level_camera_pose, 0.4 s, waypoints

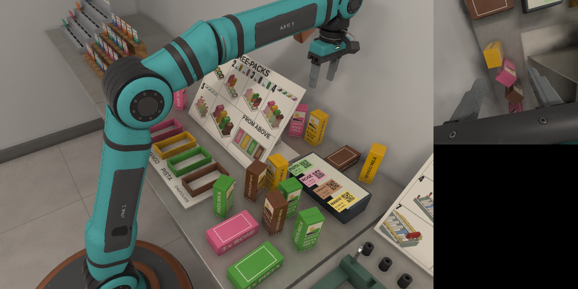R 310 439 819, 1 100 1, -83 2 -55, 64. Base. Camera 694, 0 64 77, 100 0 0
R578610455501600501417502445064 B500500500

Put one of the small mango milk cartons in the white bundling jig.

R583636459504600503416505445064
